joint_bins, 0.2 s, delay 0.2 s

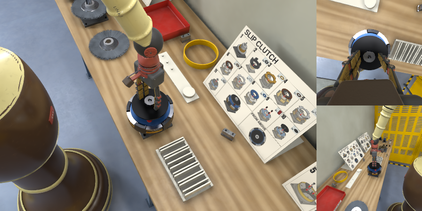R joints -4 23 43 90 0 24 -32, 543 38 154, -2 0 -100, 59 -81 -1, 61. Torso joints 409. Base. Camera 520 -505 962, 5 53 -84, 99 -10 0

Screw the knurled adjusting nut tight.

128 128 128 128 128 128 128 41 128 128 128 128
